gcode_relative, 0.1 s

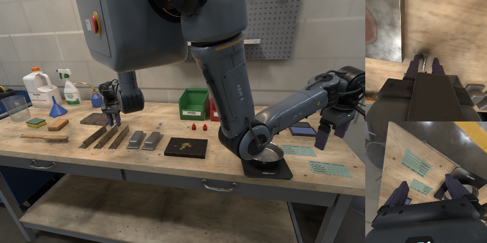R 520 -307 151, 13 7 -99, -99 9 -12, 94. L 26 566 16, 0 0 -100, 68 -73 0, 36. Base. Camera -197 -545 534, 47 77 -44, 84 -54 -5

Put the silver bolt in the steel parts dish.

T2 G91 G1 X-1.3 Y0.3 Z-1.2 A0.0 B0.0 C0.5 S0.0
